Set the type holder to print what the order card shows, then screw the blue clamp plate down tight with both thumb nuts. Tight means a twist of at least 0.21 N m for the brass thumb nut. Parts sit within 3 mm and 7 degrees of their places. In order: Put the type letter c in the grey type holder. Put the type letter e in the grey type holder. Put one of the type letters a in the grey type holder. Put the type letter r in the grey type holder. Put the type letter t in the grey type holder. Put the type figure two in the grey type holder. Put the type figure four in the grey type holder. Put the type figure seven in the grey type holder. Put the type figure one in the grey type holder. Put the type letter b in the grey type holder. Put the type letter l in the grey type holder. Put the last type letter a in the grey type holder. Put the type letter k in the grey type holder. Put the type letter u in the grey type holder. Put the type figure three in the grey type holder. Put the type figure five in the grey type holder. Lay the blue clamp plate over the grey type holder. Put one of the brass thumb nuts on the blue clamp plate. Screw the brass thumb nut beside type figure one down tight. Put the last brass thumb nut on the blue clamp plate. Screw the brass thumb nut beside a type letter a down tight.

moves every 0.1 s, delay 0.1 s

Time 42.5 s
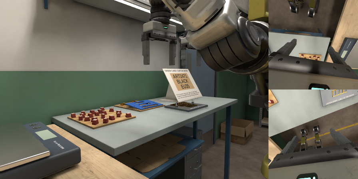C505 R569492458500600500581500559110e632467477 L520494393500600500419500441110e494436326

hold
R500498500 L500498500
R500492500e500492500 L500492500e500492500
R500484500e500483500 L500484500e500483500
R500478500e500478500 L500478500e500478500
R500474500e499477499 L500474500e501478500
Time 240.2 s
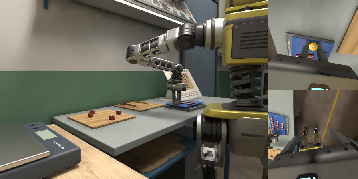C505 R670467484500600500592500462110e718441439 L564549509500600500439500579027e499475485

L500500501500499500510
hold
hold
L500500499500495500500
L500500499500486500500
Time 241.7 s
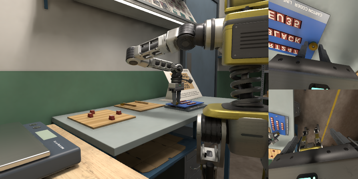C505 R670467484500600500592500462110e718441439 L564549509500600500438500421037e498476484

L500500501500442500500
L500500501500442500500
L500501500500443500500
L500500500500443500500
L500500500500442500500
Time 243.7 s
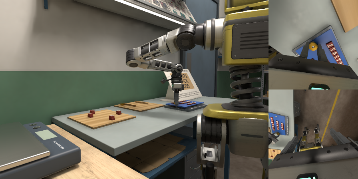C505 R670467484500600500592500462110e718441439 L564549509500600500512500599027e498479483

L501500500500505500500
L501500500500514500500
L501500500500528500500
L501500500500543500500
L501500500500553500500
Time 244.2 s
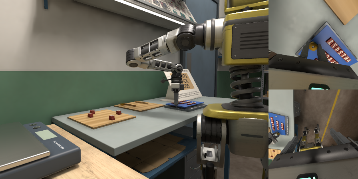C505 R670467484500600500592500462110e718441439 L564549509500600500542500591027e498479483

L501500500500557500500
L501500500500558500500
L500500500500558500500
L500500500500558500500e500495502
L500500500500558499500
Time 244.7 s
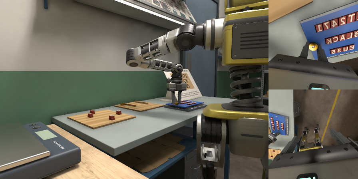C505 R670467484500600500592500462110e718441439 L564549509500600500600500507027e498479483

L500500500500558499500
L500500500500558500500
L500500500500558500500
L500500500500558499500
L500500500500558499500
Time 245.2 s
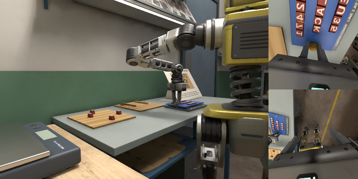C505 R670467484500600500592500462110e718441439 L564549509500600500552500414027e498477484

L500500500500558500500
L500500500500558500500
L500500500500558500500
L500500501500558500500
L500500501500558500500
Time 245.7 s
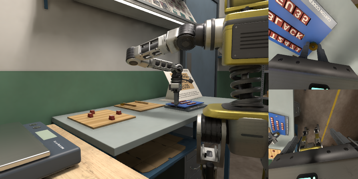C505 R670467484500600500592500462110e718441439 L564549509500600500447500415027e498477484

L500500501500558500500e500495502
L500500501500558500500
L500500501500558500500
L500500501500558499500
L500500501500556499500
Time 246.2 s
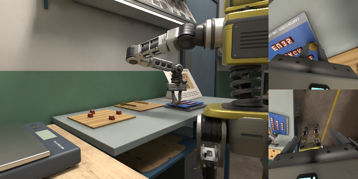C505 R670467484500600500592500462110e718441439 L564549509500600500400500508027e499475485

L500500501500553500500
L500500501500545500500
L500500501500532499500
L501500501500518499500
L501500501500507500500
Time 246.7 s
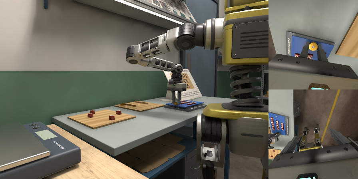C505 R670467484500600500592500462110e718441439 L564549509500600500436500577027e499475485

hold
hold
L500500501500500500514
L500500501500500500510
hold
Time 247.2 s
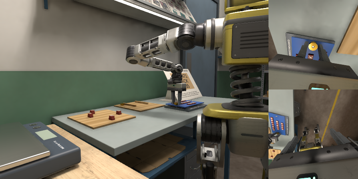C505 R670467484500600500592500462110e718441439 L564549509500600500439500579041e499475485

hold
L500500499500498500500
L500500499500491500500
L500500500500481500500
L500500500500467500500
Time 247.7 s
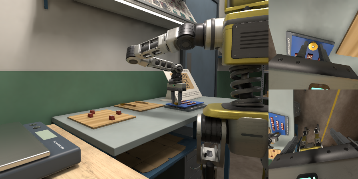C505 R670467484500600500592500462110e718441439 L564549509500600500432500573037e499475485

L501500500500455500500
L501500500500449500500
L500501500500447500500
L499500500500446500500
L499500500500446500500
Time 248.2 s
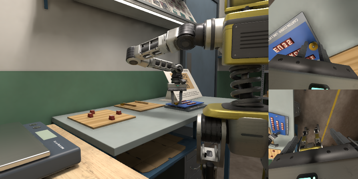C505 R670467484500600500592500462110e718441439 L564549509500600500400500493037e499476484

L500500500500446500500e500498501
L500500500500446500500
L500499500500446500500
L500500500500446500500
L500501500500446500500
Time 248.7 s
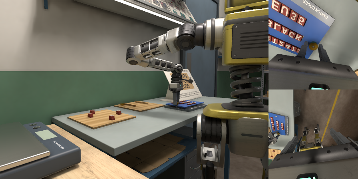C505 R670467484500600500592500462110e718441439 L564549509500600500454500411037e498476484

L500500500500446500500
L500500500500447500500
L500500500500447500500
L500500500500446500500
L500500500500446500500
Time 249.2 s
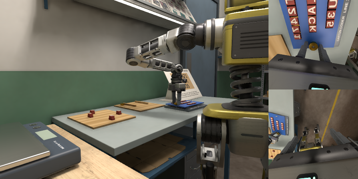C505 R670467484500600500592500462110e718441439 L564549509500600500551500414037e498477484

L501500500500446500500
L501500500500446500500
L500500500500446500500e500498501
L500500500500447500500
L500500500500449500500
